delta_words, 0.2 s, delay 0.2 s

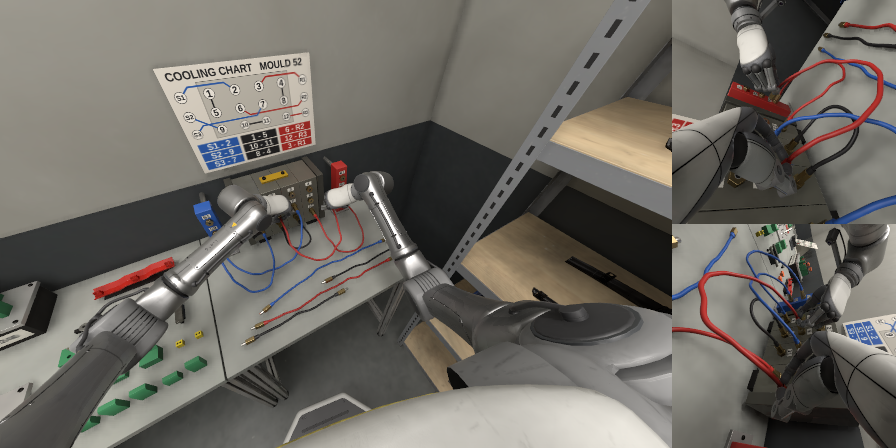R -16 582 639, -23 79 57, -96 -8 -28, 0, tips 18 39 122, 19 60 124, 7 48 69, -11 47 62. L -199 577 569, -19 91 37, -83 5 -56, 0, tips 18 -39 123, 19 -61 124, 7 -48 68, -11 -46 61. Base. Camera 713, 0 73 69, 100 0 0

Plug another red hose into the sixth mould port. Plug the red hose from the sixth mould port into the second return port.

R right 0t501505498i501495497m500500500r500500499 L left 4 away 5 tipaway 0t503474488i505523485m500500500r500500500 B500500500
